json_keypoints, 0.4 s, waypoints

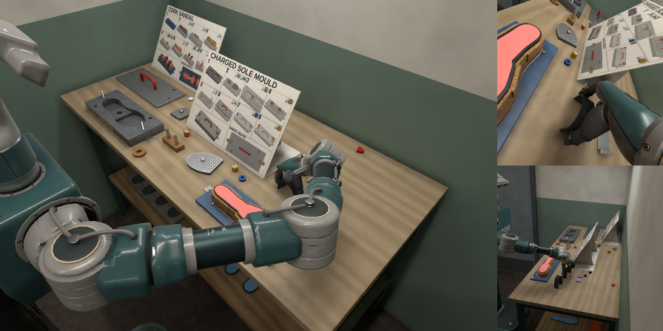R 632 -108 29, 0 0 -100, 22 98 -1, 90, tips 15 -6 124, 23 99 126, 6 99 125, -10 40 66, -21 39 60. Base. Camera 46 -519 772, 52 52 -68, 70 -71 -1
{"arm": {"points": [632.0, -107.6, 148.9, 619.9, -161.8, 29.2, 643.6, -54.5, 28.6], "thumb": [15.2, -5.6, 124.5], "index": [23.2, 99.1, 125.8], "middle": [6.4, 99.2, 125.2], "ring": [-9.9, 40.1, 66.5], "little": [-20.7, 39.1, 59.8]}, "base": [0.0, 0.0, 0.000]}

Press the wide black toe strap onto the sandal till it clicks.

{"arm": {"points": [632.1, -107.1, 149.2, 621.0, -157.5, 29.5, 643.0, -57.9, 29.0], "thumb": [15.2, -0.6, 124.4], "index": [23.2, 95.1, 125.8], "middle": [6.4, 94.2, 125.2], "ring": [-10.0, 40.0, 66.6], "little": [-21.3, 39.8, 59.6]}, "base": [0.2, -0.2, 0.000]}
